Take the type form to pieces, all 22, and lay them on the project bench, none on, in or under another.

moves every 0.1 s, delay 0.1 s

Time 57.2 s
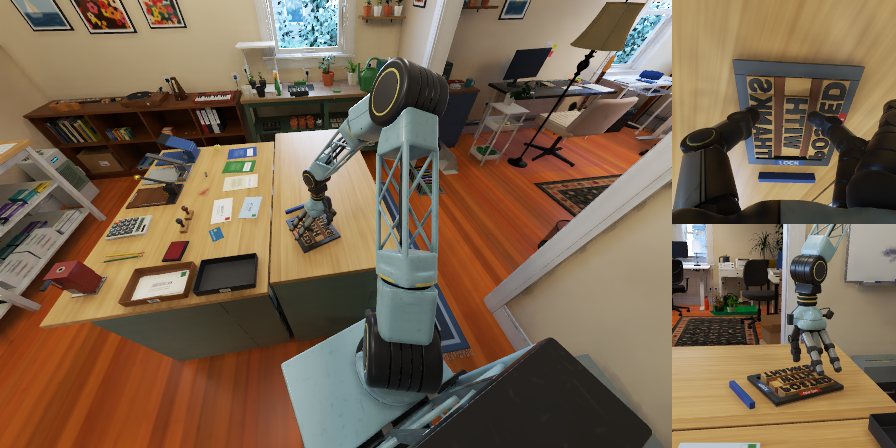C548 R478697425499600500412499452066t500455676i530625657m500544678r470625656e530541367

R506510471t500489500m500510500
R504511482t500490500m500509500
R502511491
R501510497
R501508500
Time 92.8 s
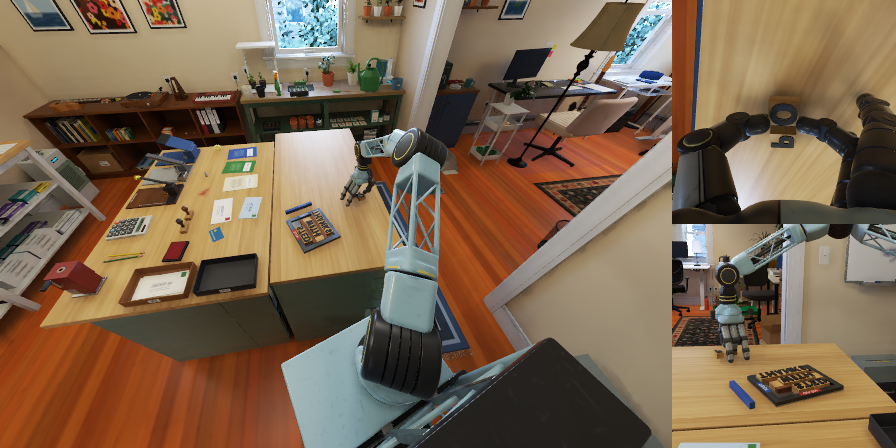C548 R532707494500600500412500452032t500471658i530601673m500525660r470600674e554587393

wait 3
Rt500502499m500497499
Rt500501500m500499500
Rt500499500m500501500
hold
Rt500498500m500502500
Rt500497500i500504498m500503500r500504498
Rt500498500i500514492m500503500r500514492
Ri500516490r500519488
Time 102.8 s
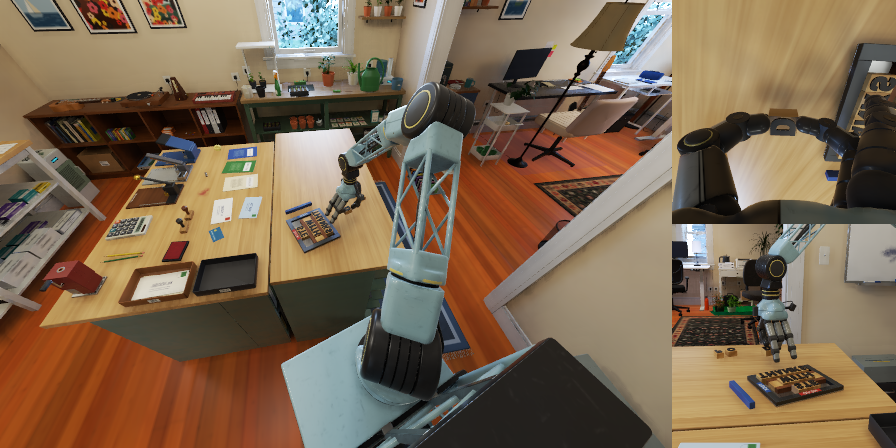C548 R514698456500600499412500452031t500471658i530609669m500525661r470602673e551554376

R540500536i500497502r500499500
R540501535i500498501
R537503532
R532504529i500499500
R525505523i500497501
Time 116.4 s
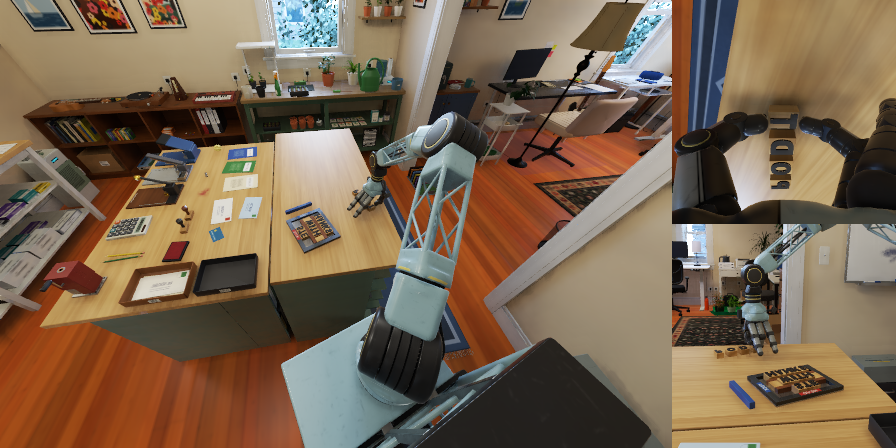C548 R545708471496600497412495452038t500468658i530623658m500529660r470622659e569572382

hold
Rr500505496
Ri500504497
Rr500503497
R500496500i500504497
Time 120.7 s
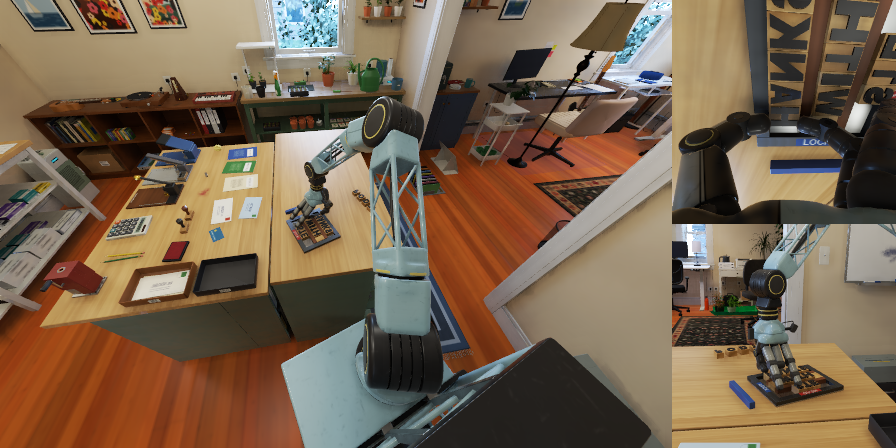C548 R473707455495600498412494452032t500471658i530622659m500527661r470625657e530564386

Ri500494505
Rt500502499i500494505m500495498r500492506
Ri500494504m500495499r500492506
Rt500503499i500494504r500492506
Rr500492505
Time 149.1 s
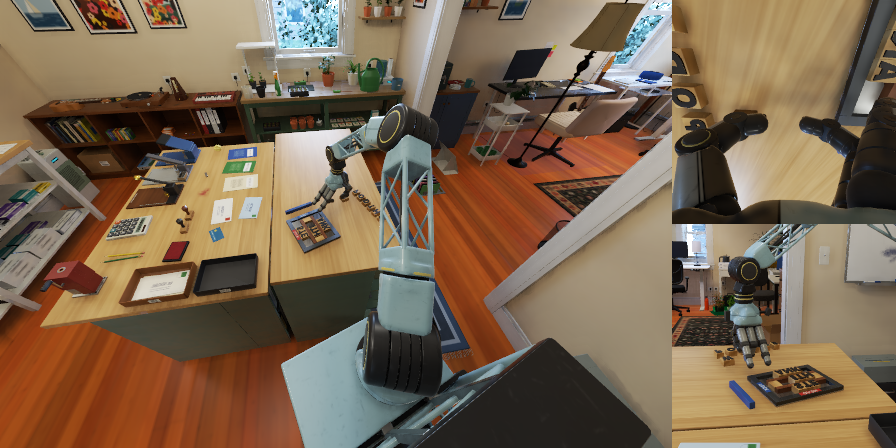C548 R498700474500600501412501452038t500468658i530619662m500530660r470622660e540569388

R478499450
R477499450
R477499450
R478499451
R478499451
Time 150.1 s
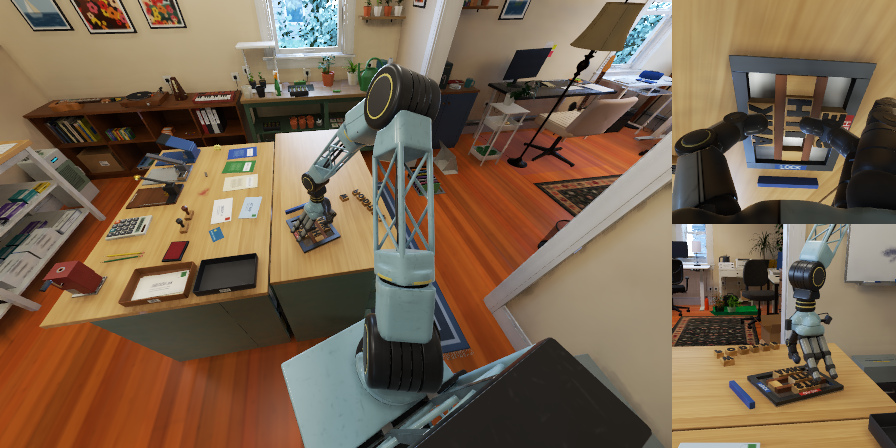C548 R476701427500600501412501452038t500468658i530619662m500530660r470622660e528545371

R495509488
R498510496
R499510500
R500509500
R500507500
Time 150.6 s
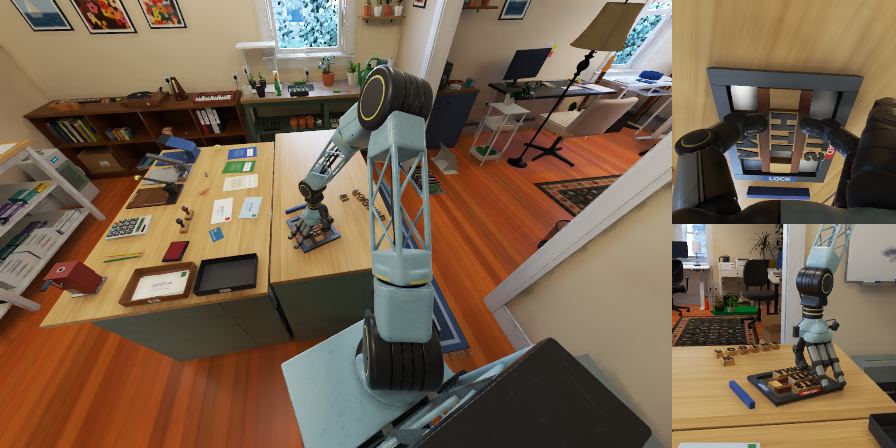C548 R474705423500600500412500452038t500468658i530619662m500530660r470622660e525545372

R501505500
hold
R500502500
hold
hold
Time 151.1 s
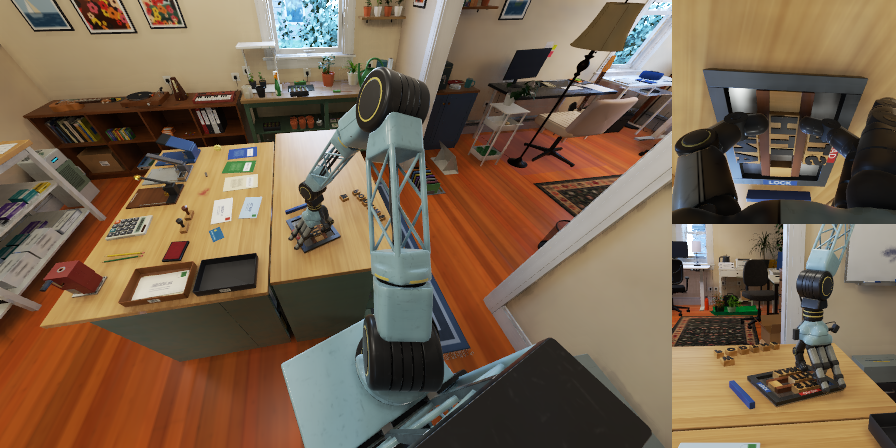C548 R474707423500600500412501452038t500469657i530619662m500530660r470622660e524546373

Rt500499501
hold
R500501500
hold
R501502499
Rt500498502
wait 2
Rt500503501m500497500r500503497
Rt500505500m500495500
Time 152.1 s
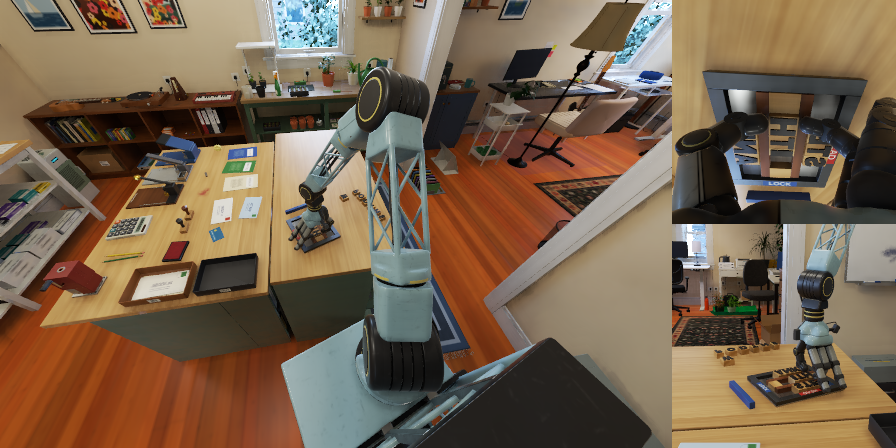C548 R474707423501600501412501452038t500468658i530619662m500530660r470622660e524546373

Rm500495500
Rt500504500m500499500
Rt500500499m500497499r500503497
Rt500501498i500502498m500494497r500500499
Rt500501498i500498501r500496503
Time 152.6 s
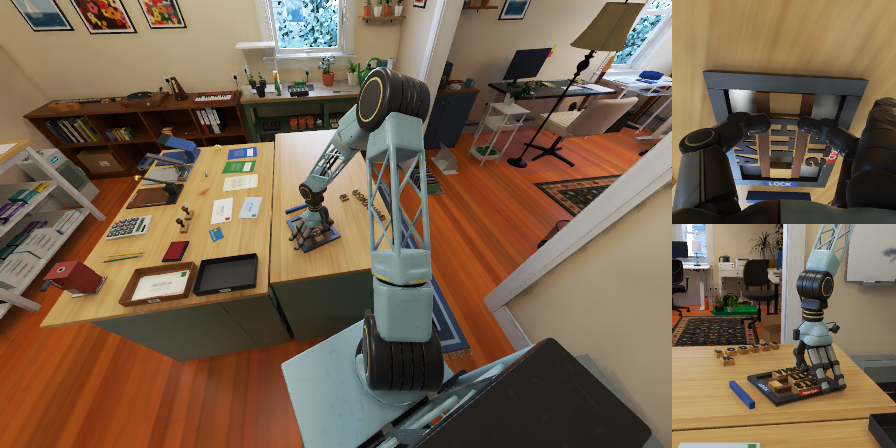C548 R474707423500600500412500452033t500471658i530619662m500527660r470620661e524546373

Rt500503498i500496503r500495504
Rt500503499i500497503m500496499r500496503
Ri500499501r500498501
hold
R500500500
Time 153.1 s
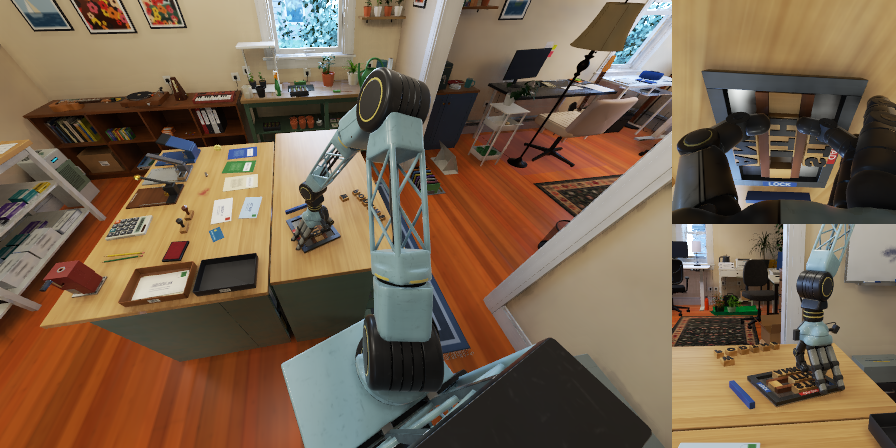C548 R474707423500600500412500452032t500471658i530612667m500526659r470609670e524546373

R500499500
R500497500i500499501r500504497
R500494500
R500492500
R500490500
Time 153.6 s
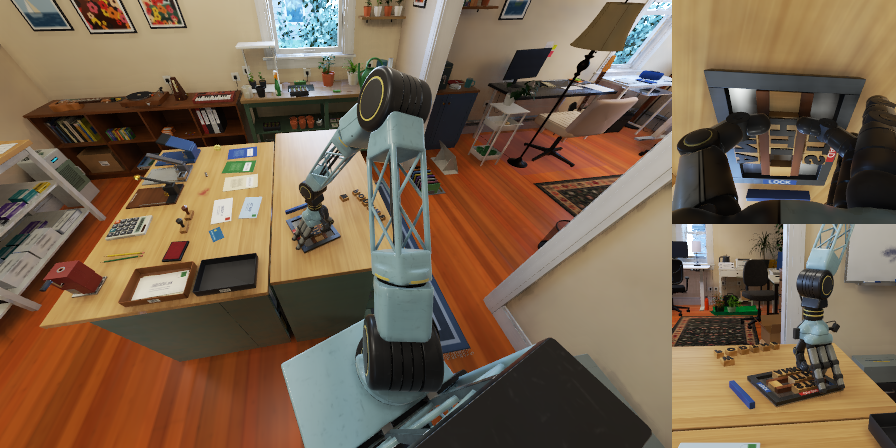C548 R474706423500600500412500452032t500471658i530611668m500526660r470606672e524546372

R500489500
R500488500
R500488500
R500491500
hold
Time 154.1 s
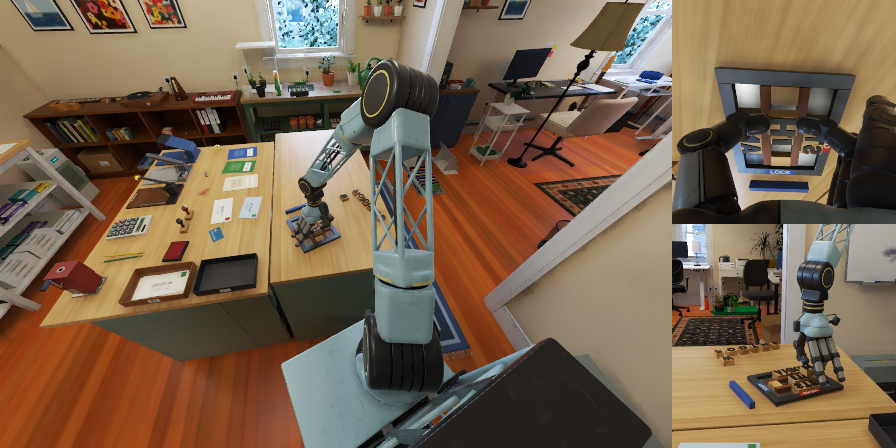C548 R474700423500600500412500452032t500471658i530611668m500526660r470605672e526543369

hold
hold
R505497507
R511495515
R518495524
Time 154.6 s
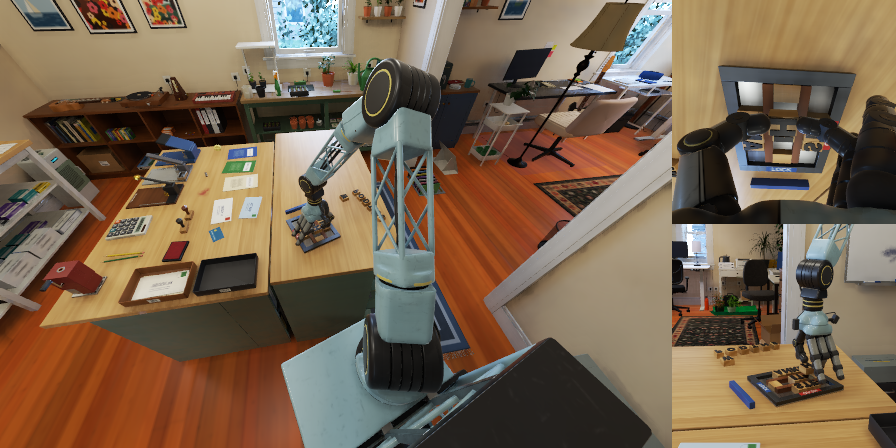C548 R476699425500600500412500452032t500471658i530611668m500526660r470605672e527542369

R522496531
R527498538
R531500543
R533501544
R533501544
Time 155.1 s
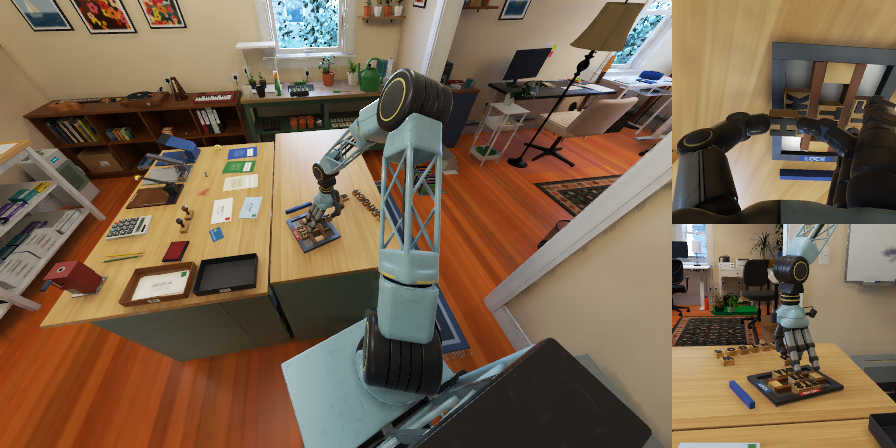C548 R488698442500600500412500452032t500471658i530611668m500526660r470605672e535547373

R532501545
R533501546
R532501545e518525515
R532502544
R529503540
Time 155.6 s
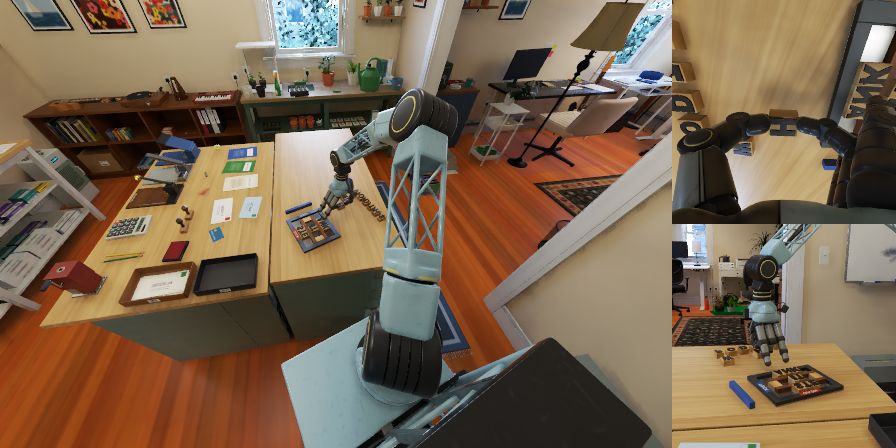C548 R505698464500600499412500452032t500471658i530611668m500526660r470605672e545558380

R526504536
R520505528
R514507520
R507510511
R502513503
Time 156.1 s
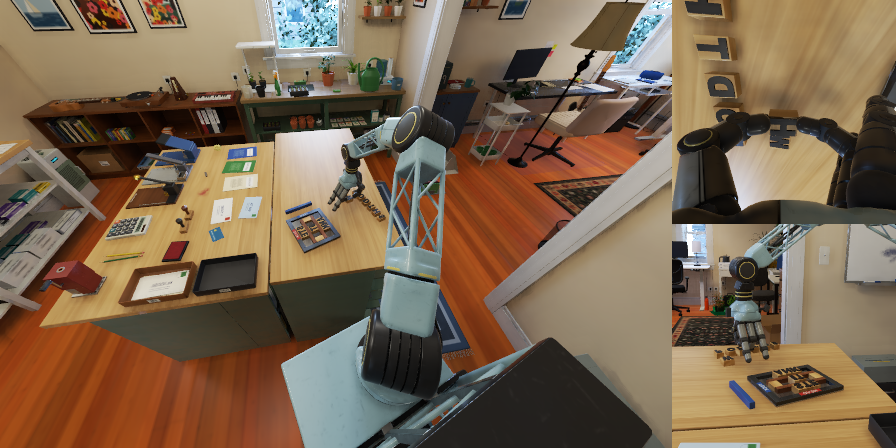C548 R516701479500600500412500452032t500471658i530611668m500526660r470605672e550569386

R500513500
R500512499
R500510500
R500507500
R500504500
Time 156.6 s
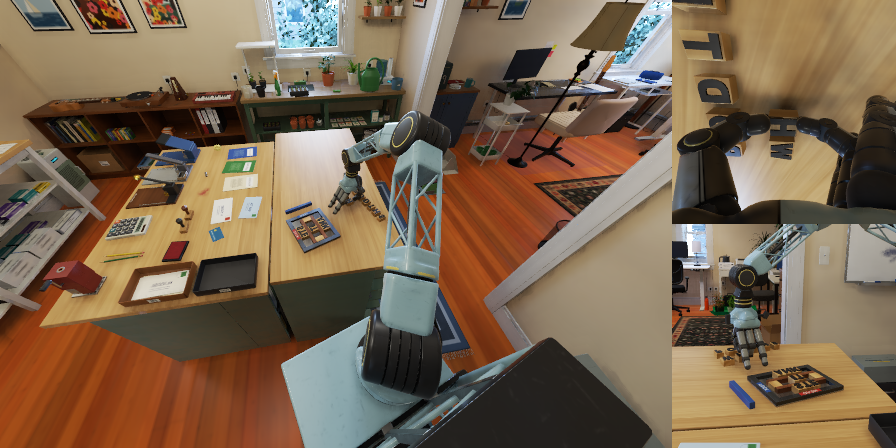C548 R516707479500600500412500452032t500471658i530611668m500526660r470605672e550573388

R500503499
hold
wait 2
Rt500502499m500498499r500503498
Rt500499500m500499500r500501500
Rm500501500
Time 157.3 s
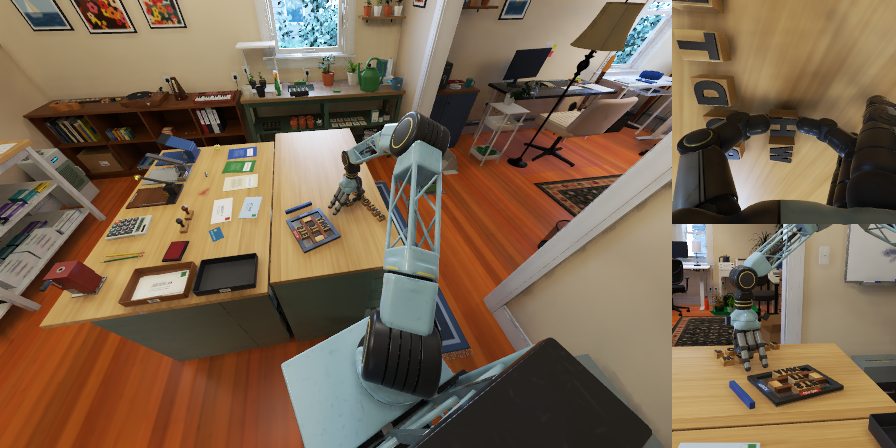C548 R516708479500600500412500452032t500471658i530611668m500526660r470605672e550574389

hold
Rt500498500m500502500r500500501
Rt500497500i500503498m500503500r500504497
Rt500498500i500508494m500503500r500511492
Rr500517487
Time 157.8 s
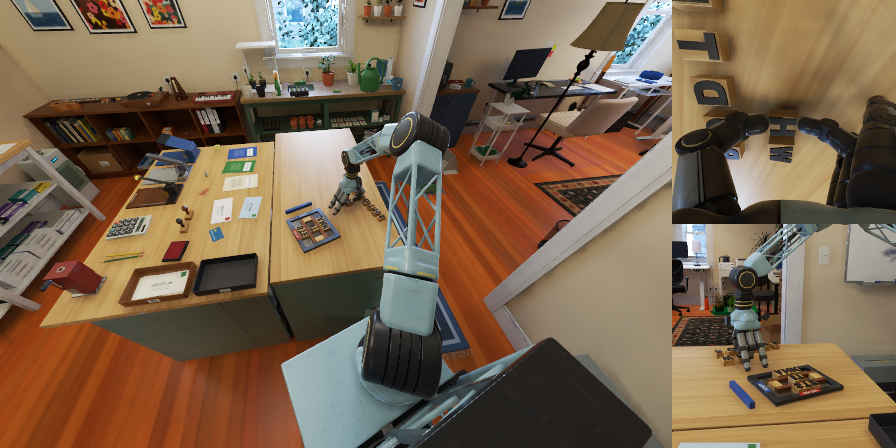C548 R516708479500600500412500452036t500469658i530612667m500528660r470603673e550574389

Ri500509492r500516488
Ri500506495r500509493
Ri500505496
Ri500505496r500505496
Ri500504496r500505496
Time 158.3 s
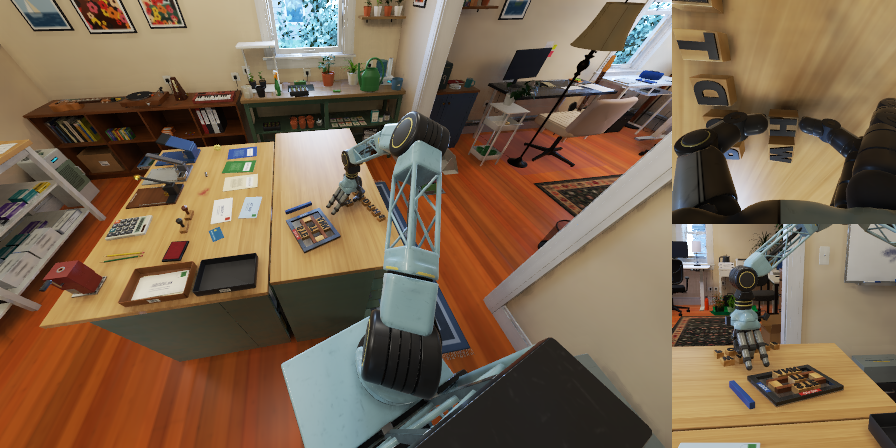C548 R516708479500600500412500452038t500468658i530621660m500530660r470617664e550574389

Rr500505496
Rr500505495
hold
Rr500504496
R500499500
R500496500
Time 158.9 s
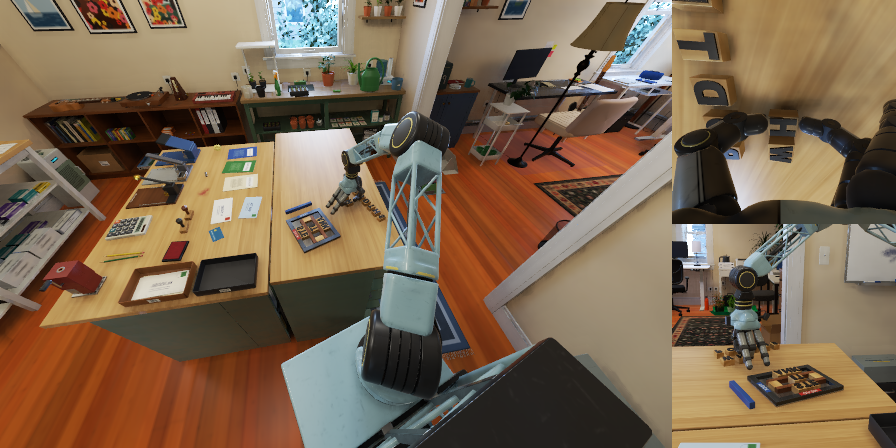C548 R516708479500600500412500452038t500468658i530625657m500530660r470620661e550574389

R500492500
R500487500
R499485499r500505496
R494486495
R487490490
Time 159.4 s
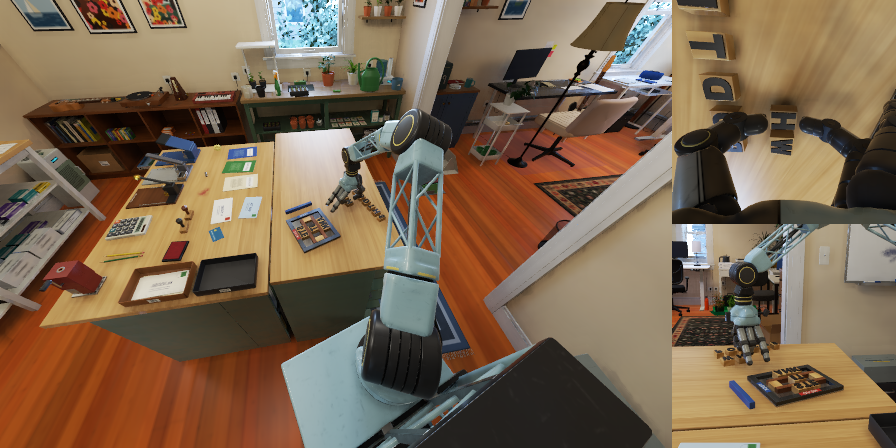C548 R516704479500600500412500452038t500468658i530625657m500530660r470622660e550571387

R477492483r500501499
R469494477
R463495472
R459497469e483484493
R457499467
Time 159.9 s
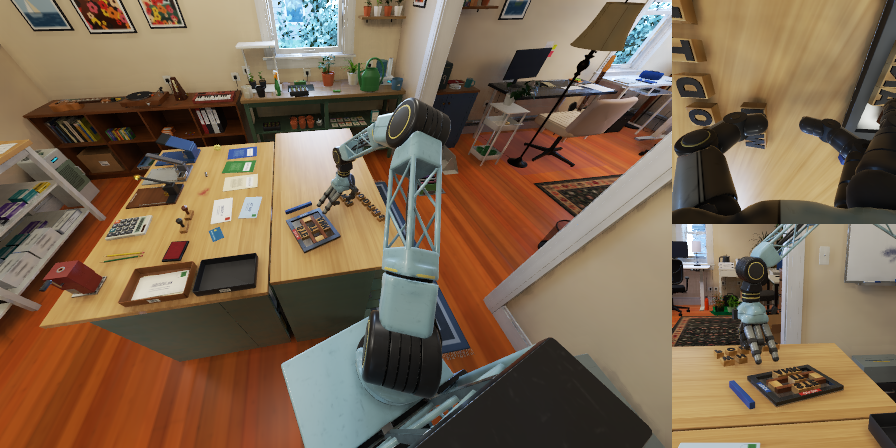C548 R504700470500600501412500452038t500468658i530625657m500530660r470625656e544563384

R457500467
R456499467
R456500468
R457500469
R457500469
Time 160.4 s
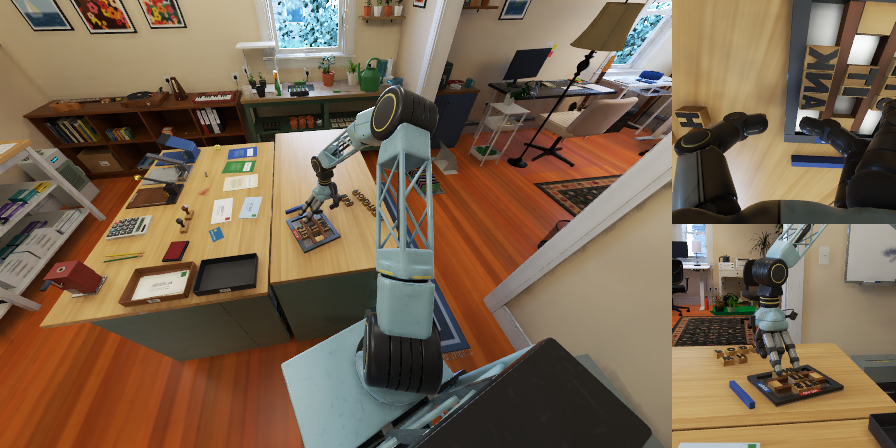C548 R482700454500600501412501452038t500468658i530625657m500530660r470625656e532556381

R457500469
R458500469
R461502471
R466504474
R474506480
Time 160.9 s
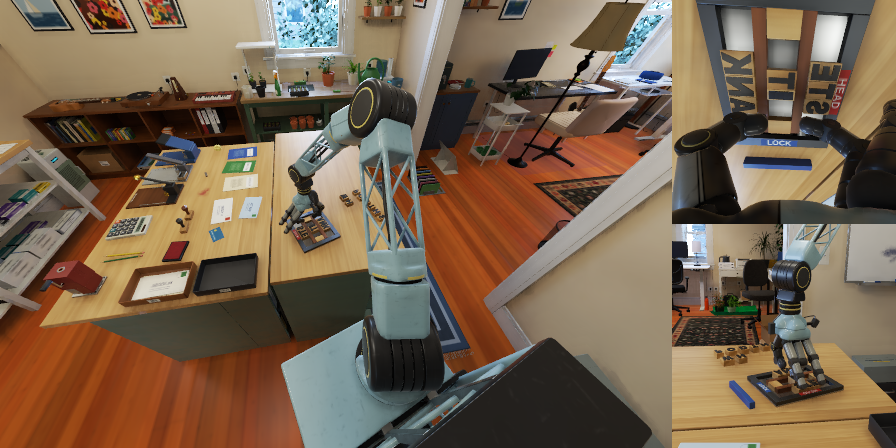C548 R461700439500600501412501452038t500468658i530625657m500530660r470625656e519552377

R481507486
R490508492
R497510497e500506505
R500510500
R501509500
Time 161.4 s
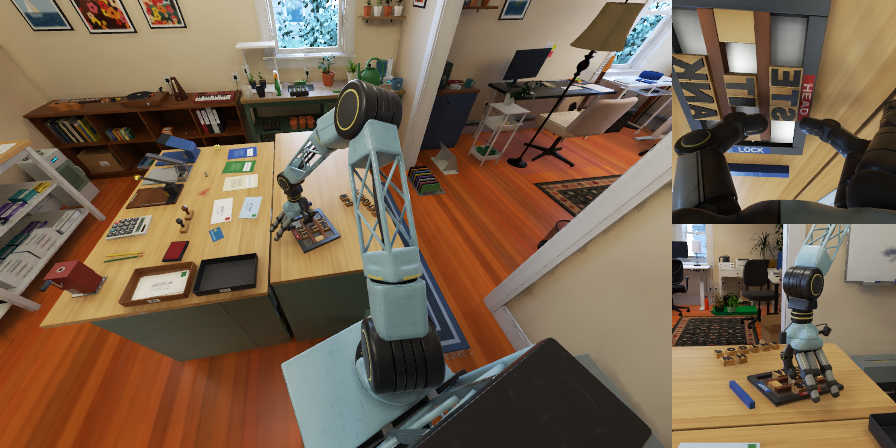C548 R453704433500600500412501452038t500468658i530625657m500530660r470625656e513553378

R500507500
R500505500
hold
hold
hold
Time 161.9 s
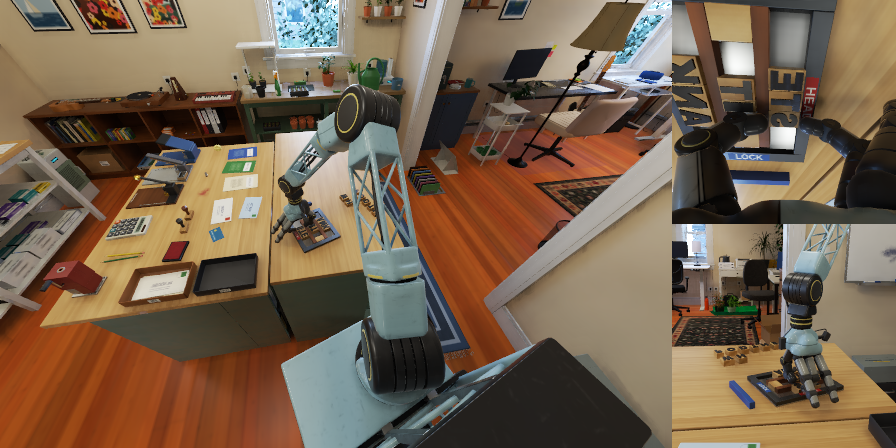C548 R453707433500600500412500452038t500468658i530625657m500530660r470625656e513555379

Rt500502500m500499500
Rt500505500m500495500
Rt500505500
Rt500504500m500495500
Rt500499500m500499500
Rt500500499i500498502m500497499r500497503
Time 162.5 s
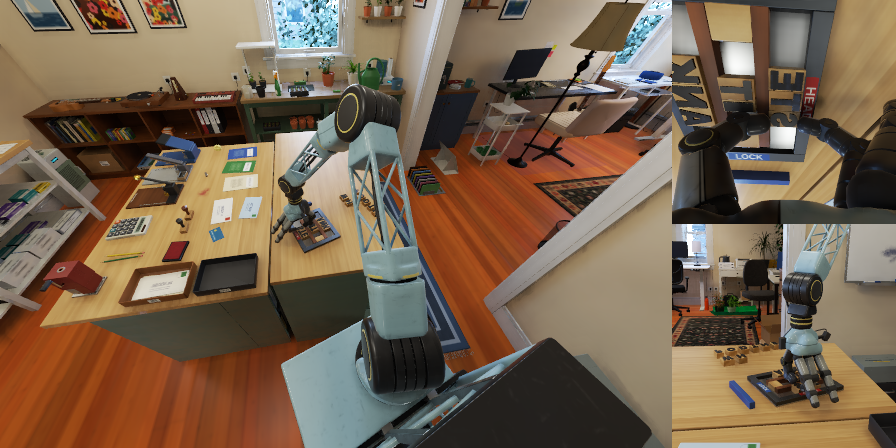C548 R453707433500600500412500452032t500471658i530625657m500526660r470625656e513555379

Rt500501499i500493506m500495498r500493506
Rt500502499r500493506
Rt500503499i500492506m500495498r500492506
Ri500492506r500492506
Ri500492506r500492506
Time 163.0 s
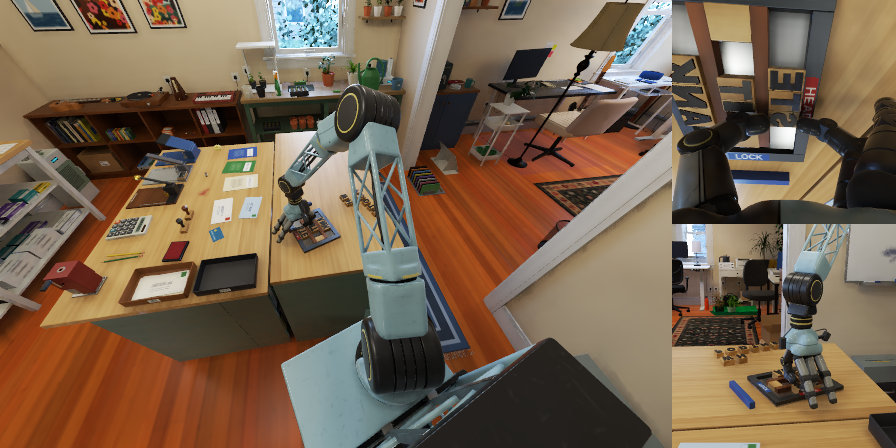C548 R453707433500600500412500452032t500471658i530617663m500526660r470617664e513555379

Ri500492505r500492505
Ri500492505r500492505
R500498500i500492505r500494504
R500496500i500492504r500493504
R500493500
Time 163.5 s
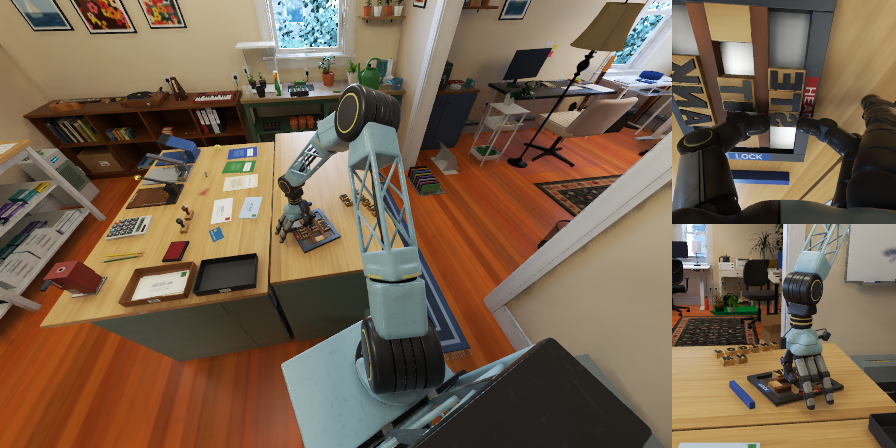C548 R453707433500600500412500452032t500471658i530605671m500526660r470606671e513555379

R500491500r500497501
R500489500r500498501
R500489500
R500489500
R500492500
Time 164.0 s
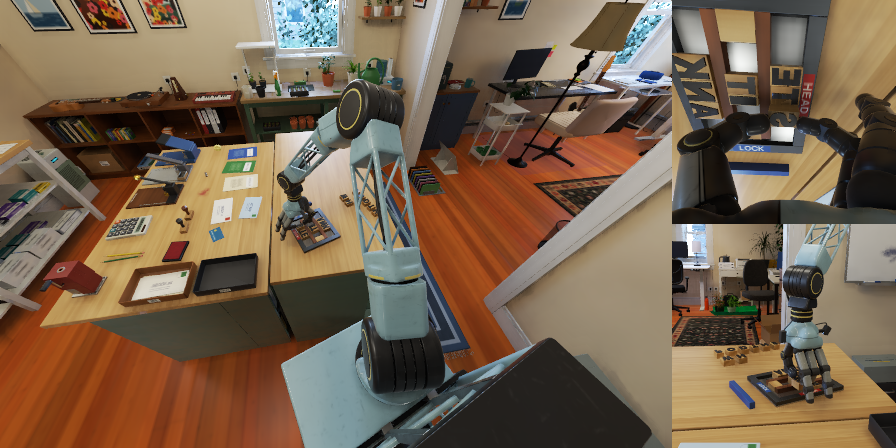C548 R452702433500600500412500452032t500471658i530600673m500526660r470601674e514552377

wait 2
R500500500
hold
R501499500
R507497504
R515495508
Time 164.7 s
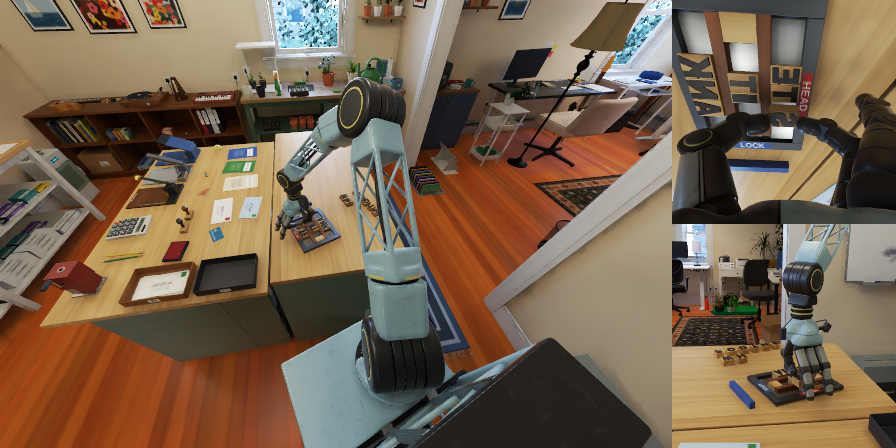C548 R453700433500600500412500452032t500471658i530600673m500526660r470600674e514551376

R525493514
R532494518
R538497523
R543500525
R545501527
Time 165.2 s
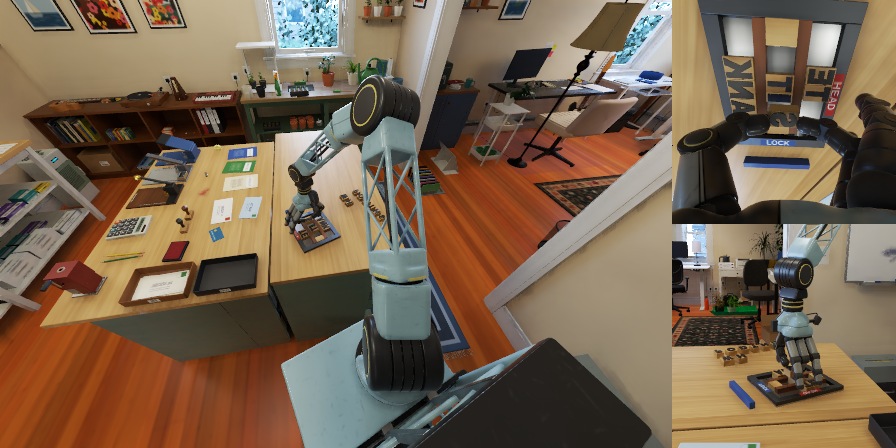C548 R465698440500600500412500452032t500471658i530600673m500526660r470600674e523551377

R546500527
R546500528
R546501527
R546501527e528511506
R546500527
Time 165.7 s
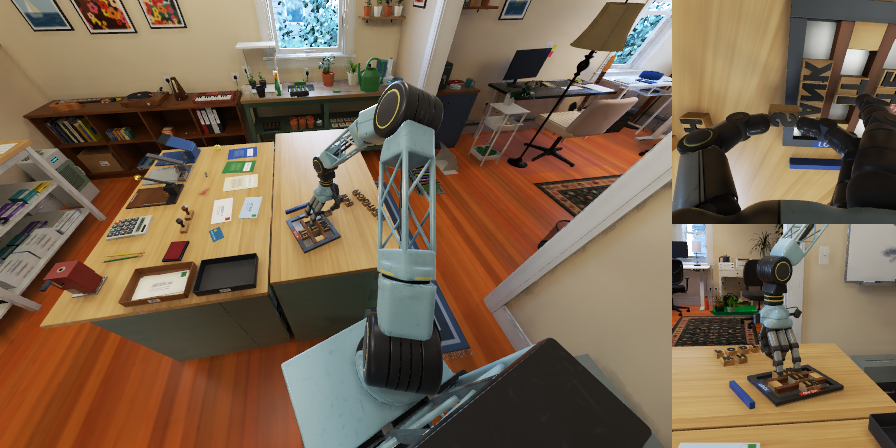C548 R488698453500600500412500452032t500471658i530600673m500526660r470600674e536555379

R547500527
R546501526
R542502524
R536505521
R528506517
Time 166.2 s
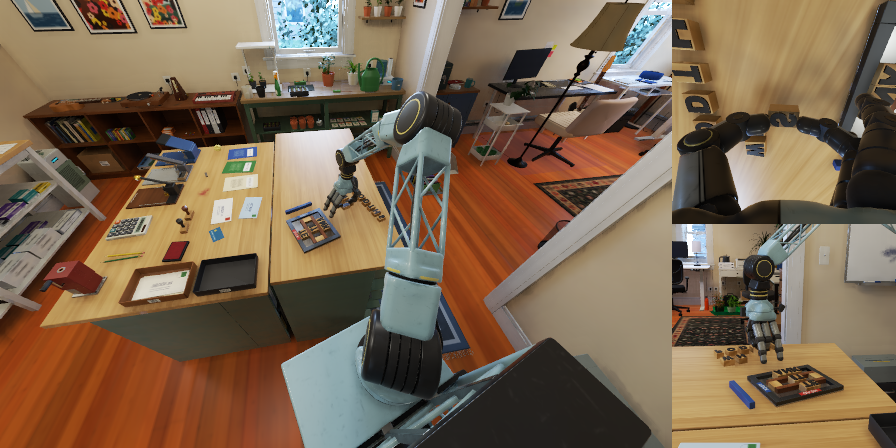C548 R512699466500600500412500452032t500471658i530600673m500526660r470600674e549561381

R520507512
R510510506
R503512502
R500514500
R500512500
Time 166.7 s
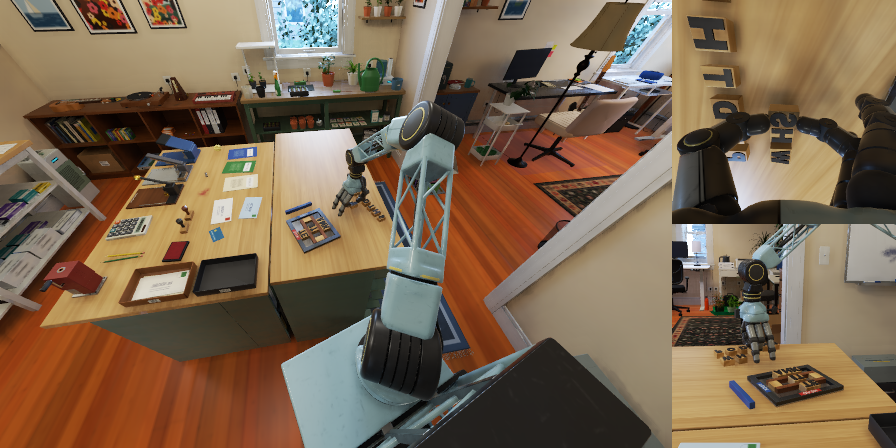C548 R520703471500600500412500452032t500471658i530600673m500526660r470600674e553566384

R500509500
R500506500
R500505499
hold
R499502500
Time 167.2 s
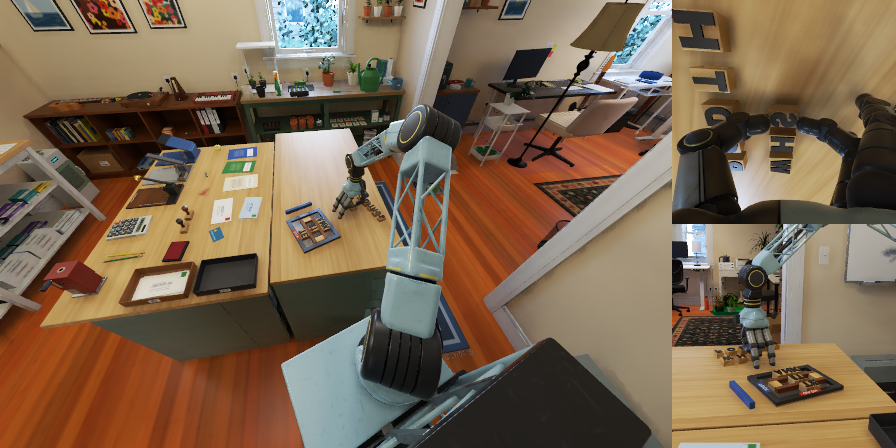C548 R521708471500600500412500452032t500471658i530600673m500526660r470600674e553568385

R499500500
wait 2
Rt500502499m500497499
Rt500500499m500499500
Rt500499500m500501500
hold
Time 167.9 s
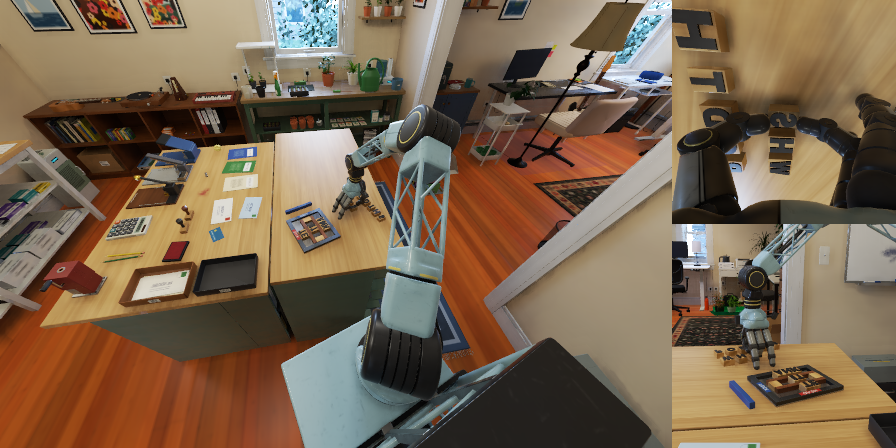C548 R520708471500600500412500452032t500471658i530600673m500526660r470600674e553569385

Rt500498500m500502500
Rt500497500i500506497m500503500r500506497
Rt500498500i500515491m500503500r500515491
Ri500518489r500516490
Ri500516489r500514490
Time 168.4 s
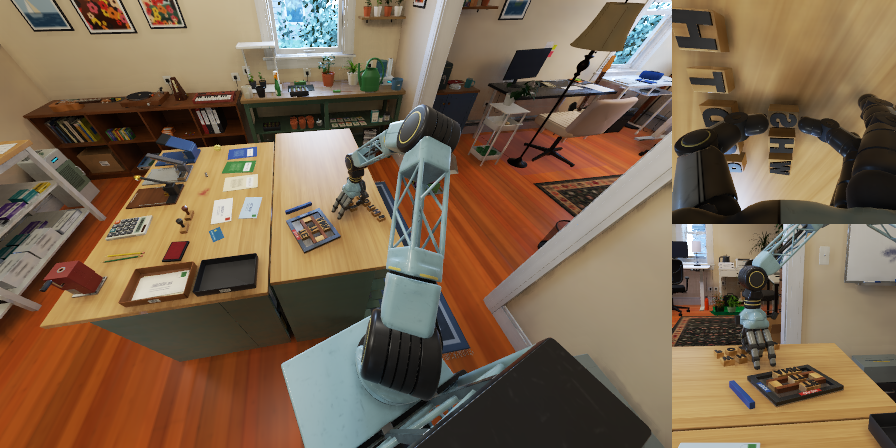C548 R520708471500600500412500452037t500468658i530605670m500529660r470606671e553569385

Ri500510492r500510492
Ri500507495r500508493
hold
Ri500503498
hold
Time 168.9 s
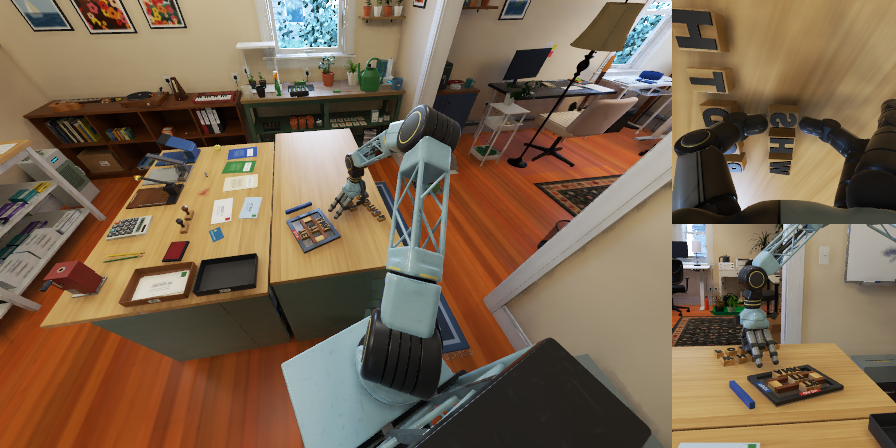C548 R520708471500600500412500452038t500468658i530624658m500530660r470623658e553569385

hold
R500496500
R500492500
R500487500
R499485499
R494485497
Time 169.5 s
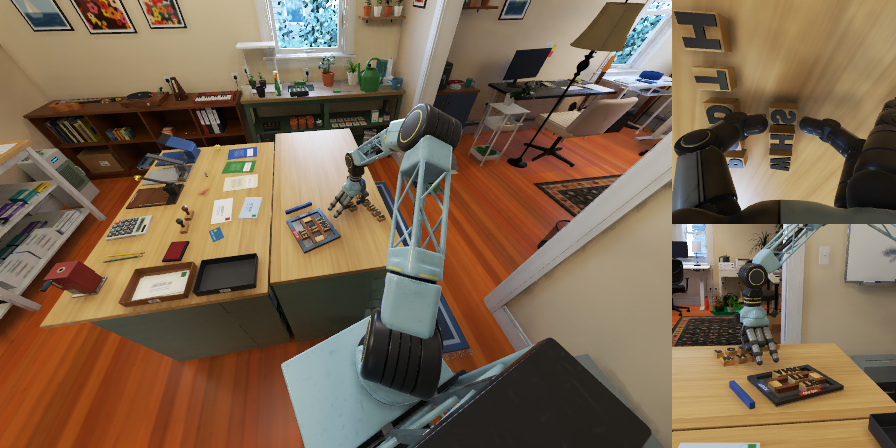C548 R520706471500600500412500452038t500468658i530625657m500530660r470624657e553567384

R488488493
R479492488499500501500
R472494484e493492496
R466496480499500501500
R462498478499500501500
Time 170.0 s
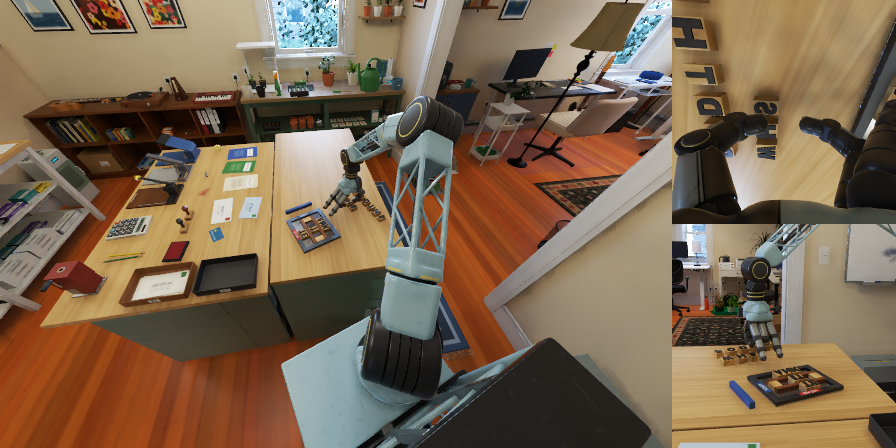C548 R513700467499600500412499452038t500468658i530625657m500530660r470624657e550562382

R460499477499500502500
R460500476499500502500
R461500476499500502500
R461500476
R464501478499500501500
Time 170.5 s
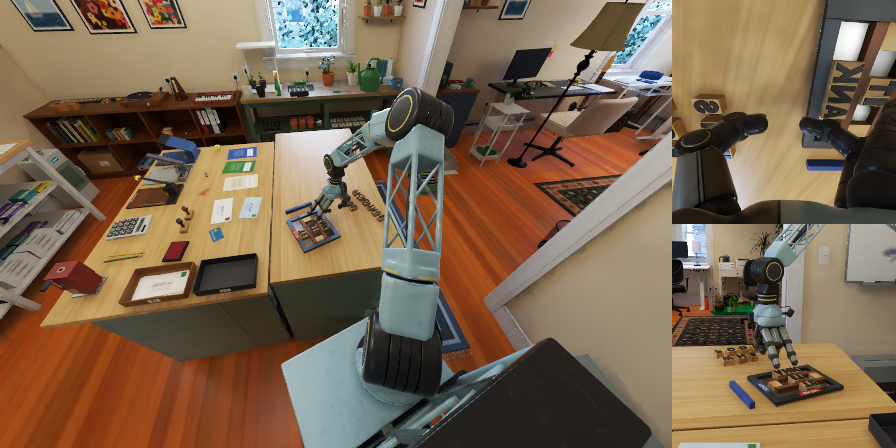C548 R493700456497600499412497452038t500468658i530625657m500530660r470624657e542557380

R468503481499500502500
R475506485
R482508490499500501500
R490510494
R497511498
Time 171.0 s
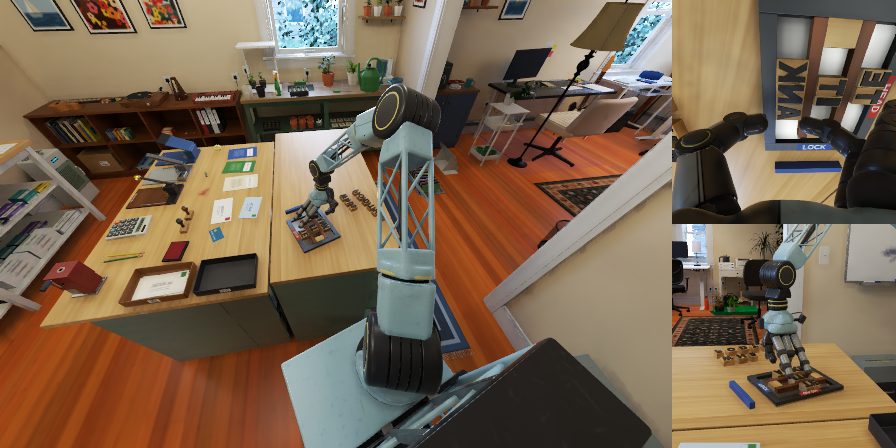C548 R478702448495600498412495452038t500468658i530625657m500530660r470624657e534556380

R501510500
R501509500
R500507500
R500505500
R500503500
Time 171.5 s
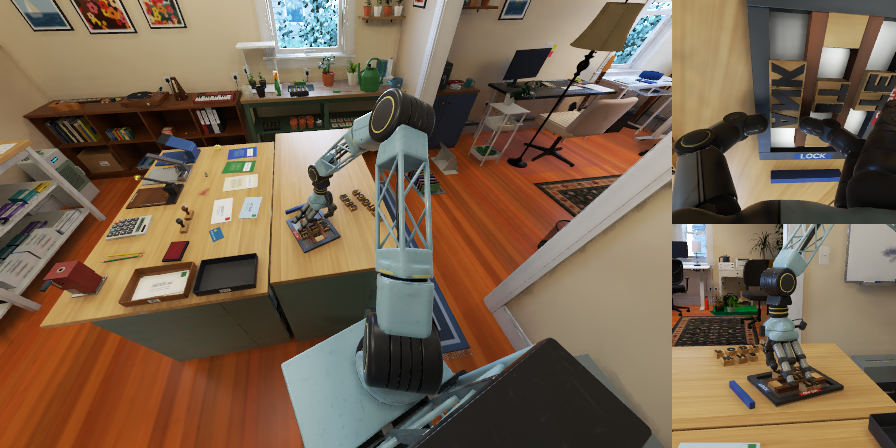C548 R477707447495600497412494452038t500468658i530625657m500530660r470624657e533559382

hold
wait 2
Rt500502500m500498500
Rt500505500m500495500
Rt500505500
Rt500504500m500499500
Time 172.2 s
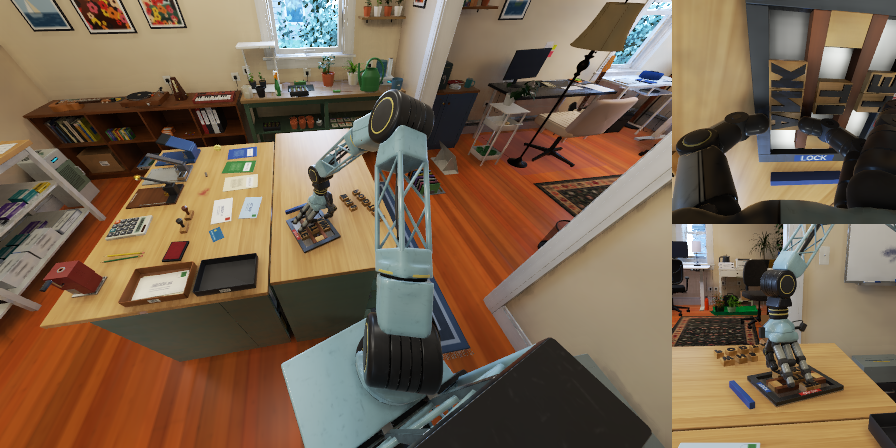C548 R477707447495600497412494452034t500470658i530625657m500528660r470624657e533559383

Rt500498500
R500500500t500500499i500499501m500496498r500498501
Rt500501499i500495505m500494498r500493506
Ri500491507r500493506
Ri500491507r500492506
Rt500502499i500492506r500492506
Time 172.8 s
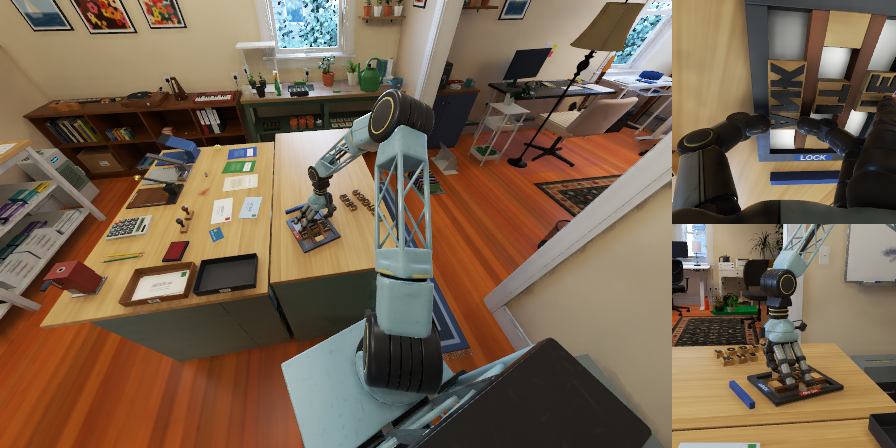C548 R477707447495600497412494452032t500471657i530619662m500526660r470618662e533559383

Ri500492506r500492506
Rr500492505
Ri500492506r500492505
R501499500t500503499m500494498r500493504
R500496500i500492505r500493504
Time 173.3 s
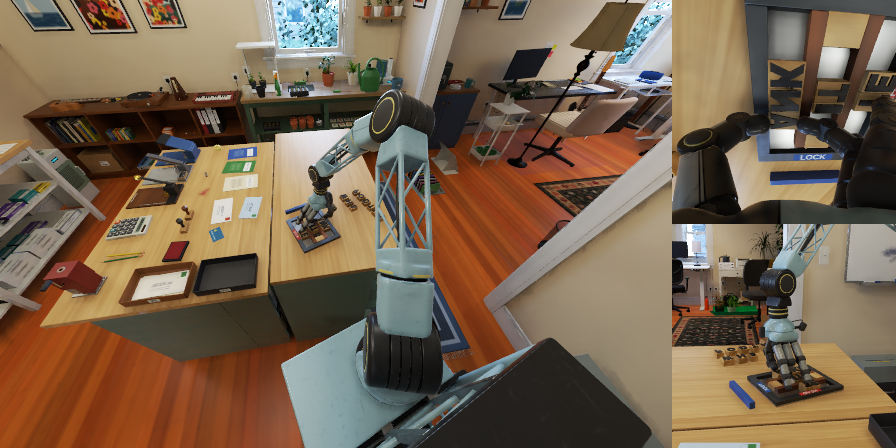C548 R477707447494600497412493452032t500471658i530616665m500526660r470606670e534559383

R500493501
R500491501i500494504
R500490500i500493504
R500488499i500493504
R500488499
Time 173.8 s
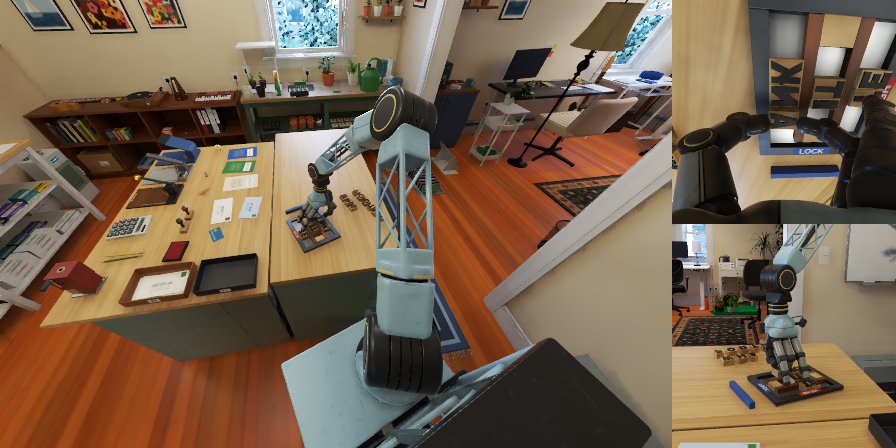C548 R477703447495600497412494452032t500471658i530606671m500526660r470601674e534557381

R500491500i500496502
hold
hold
hold
R506496502
R515493504
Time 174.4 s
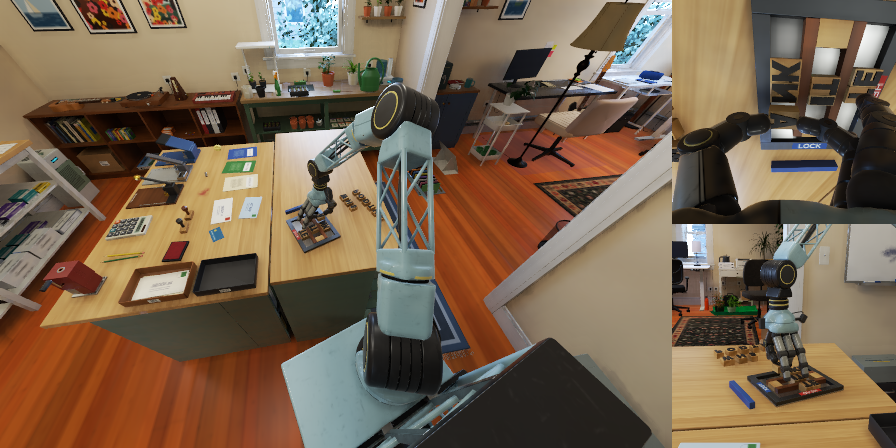C548 R477700447495600497412494452032t500471658i530601673m500526660r470601674e534555380

R525493508
R532495510
R538498513
R543499514
R545500514
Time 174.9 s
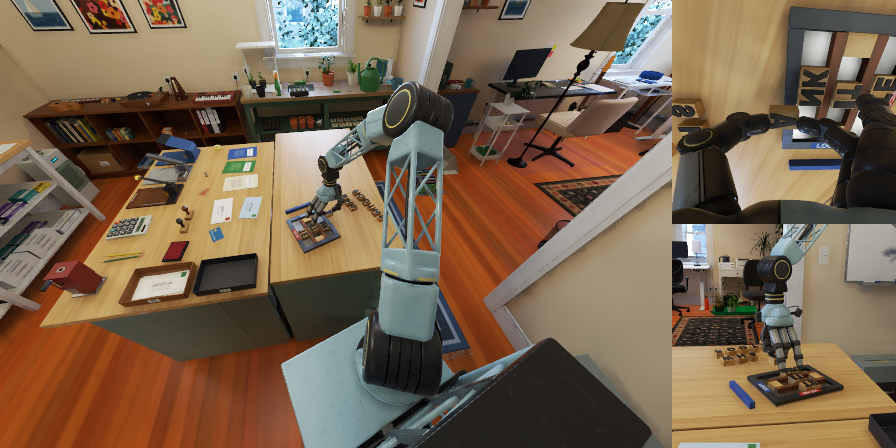C548 R490698451495600497412494452032t500471658i530601673m500526660r470601674e542554378

R545500515e529507499
R545501514
R545501514
R542502513
R536503512
